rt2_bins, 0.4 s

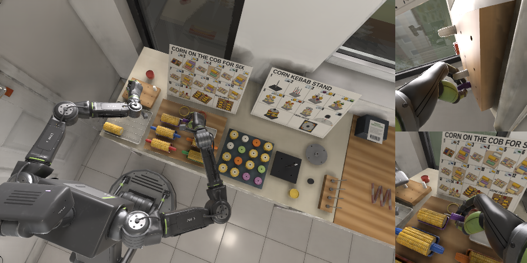R 546 -215 109, 0 52 -85, 100 3 1, 9, tips 15 34 124, 24 60 125, 7 56 125, -11 43 56, -22 42 51. L 647 180 53, 25 85 -46, -96 28 -1, 12, tips 15 -34 124, 24 -62 125, 7 -60 125, -10 -40 63, -21 -39 57. Base. Camera 241 -380 1159, 25 9 -96, 33 -94 0

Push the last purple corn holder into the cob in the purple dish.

0 128 128 128 128 128 128 255 129 128 128 128 128 128 128 128 128 128 128 128 128 128 128 128 128 156 128 128 128 255 128 128 128 128 128 128 128 128 128 128 128 124 128 128 126 128 128 128
